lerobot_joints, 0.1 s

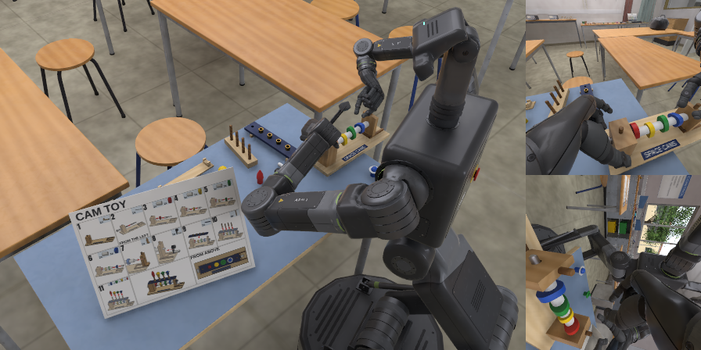R joints 67 79 -83 88 -35 102 -1, 303 -346 909, 13 82 -56, -98 20 8, 4, tips 16 33 125, 16 61 125, 6 43 74, -10 41 66, -21 40 59. L joints 61 7 -85 104 27 -61 96, 365 -212 868, -18 -55 -82, -96 29 2, 58, tips 15 3 125, 15 -96 125, 6 -44 75, -10 -40 66, -21 -39 60. Torso joints 279. Base. Camera -93 866 1878, 38 -59 -72, -84 -54 0
{"right_j1.pos": 66.9, "right_j2.pos": 79.3, "right_j3.pos": -83.2, "right_j4.pos": 88.1, "right_j5.pos": -34.8, "right_j6.pos": 101.9, "right_j7.pos": -1.1, "right_grip.pos": 4, "right_thumb_x.pos": 15.7, "right_thumb_y.pos": 33.0, "right_thumb_z.pos": 124.7, "right_index_x.pos": 15.7, "right_index_y.pos": 60.8, "right_index_z.pos": 125.2, "right_middle_x.pos": 6.5, "right_middle_y.pos": 43.5, "right_middle_z.pos": 74.3, "right_ring_x.pos": -10.0, "right_ring_y.pos": 40.6, "right_ring_z.pos": 65.6, "right_little_x.pos": -21.4, "right_little_y.pos": 39.5, "right_little_z.pos": 59.1, "left_j1.pos": 61.4, "left_j2.pos": 6.6, "left_j3.pos": -84.8, "left_j4.pos": 104.2, "left_j5.pos": 26.9, "left_j6.pos": -61.3, "left_j7.pos": 95.8, "left_grip.pos": 60, "left_thumb_x.pos": 15.0, "left_thumb_y.pos": 3.0, "left_thumb_z.pos": 124.9, "left_index_x.pos": 15.1, "left_index_y.pos": -96.4, "left_index_z.pos": 125.5, "left_middle_x.pos": 6.5, "left_middle_y.pos": -43.6, "left_middle_z.pos": 74.6, "left_ring_x.pos": -9.7, "left_ring_y.pos": -40.2, "left_ring_z.pos": 65.9, "left_little_x.pos": -21.3, "left_little_y.pos": -39.0, "left_little_z.pos": 59.8, "t1.pos": 278.6, "forward.pos": 0.0, "left.pos": 0.0, "turn_left.pos": 0.0}

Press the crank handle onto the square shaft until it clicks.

{"right_j1.pos": 66.9, "right_j2.pos": 79.3, "right_j3.pos": -83.2, "right_j4.pos": 88.1, "right_j5.pos": -34.7, "right_j6.pos": 102.0, "right_j7.pos": -1.0, "right_grip.pos": 5, "right_thumb_x.pos": 15.5, "right_thumb_y.pos": 33.1, "right_thumb_z.pos": 124.7, "right_index_x.pos": 15.6, "right_index_y.pos": 60.9, "right_index_z.pos": 125.2, "right_middle_x.pos": 6.4, "right_middle_y.pos": 43.5, "right_middle_z.pos": 74.3, "right_ring_x.pos": -10.1, "right_ring_y.pos": 40.4, "right_ring_z.pos": 65.2, "right_little_x.pos": -21.0, "right_little_y.pos": 39.5, "right_little_z.pos": 58.4, "left_j1.pos": 61.5, "left_j2.pos": 5.7, "left_j3.pos": -85.0, "left_j4.pos": 103.9, "left_j5.pos": 25.9, "left_j6.pos": -62.0, "left_j7.pos": 95.9, "left_grip.pos": 60, "left_thumb_x.pos": 15.1, "left_thumb_y.pos": 3.0, "left_thumb_z.pos": 124.9, "left_index_x.pos": 15.1, "left_index_y.pos": -96.4, "left_index_z.pos": 125.5, "left_middle_x.pos": 6.5, "left_middle_y.pos": -43.5, "left_middle_z.pos": 74.6, "left_ring_x.pos": -9.7, "left_ring_y.pos": -40.5, "left_ring_z.pos": 66.4, "left_little_x.pos": -20.9, "left_little_y.pos": -39.0, "left_little_z.pos": 60.0, "t1.pos": 278.7, "forward.pos": 0.0, "left.pos": 0.0, "turn_left.pos": 0.0}
